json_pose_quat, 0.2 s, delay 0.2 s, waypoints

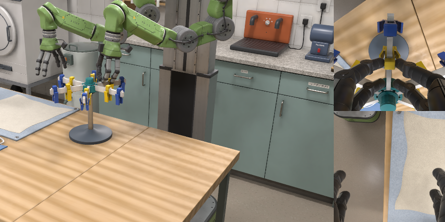R 346 -473 164, 0 0 -100, 100 7 0, 126, tips 18 -74 147, 18 74 147, -18 74 147, -18 -74 147. L 470 -83 228, 15 -8 -99, 50 87 1, 13, tips 18 15 147, 18 -15 147, -18 -14 147, -18 14 147. Base. Camera 1740 828 741, -83 -42 -38, -47 88 5
{"right": {"position": [0.346, -0.473, 0.164], "rotation": [0.002, -0.681, -0.732, -0.001], "gripper": 0.126, "thumb": [0.018, -0.074, 0.147], "index": [0.018, 0.074, 0.147], "middle": [-0.018, 0.074, 0.147], "ring": [-0.018, -0.074, 0.147]}, "left": {"position": [0.470, -0.083, 0.228], "rotation": [0.084, 0.257, 0.962, -0.019], "gripper": 0.013, "thumb": [0.018, 0.015, 0.147], "index": [0.018, -0.015, 0.147], "middle": [-0.018, -0.014, 0.147], "ring": [-0.018, 0.014, 0.147]}, "base": [0.000, 0.000, 0.000]}

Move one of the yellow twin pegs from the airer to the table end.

{"right": {"rotation": [0.001, -0.681, -0.732, 0.001]}, "left": {"position": [0.470, -0.084, 0.232], "gripper": 0.000, "thumb": [0.018, 0.004, 0.142], "index": [0.018, 0.001, 0.141], "middle": [-0.018, 0.001, 0.141], "ring": [-0.018, -0.001, 0.141]}, "base": [0.000, 0.001, 0.000]}
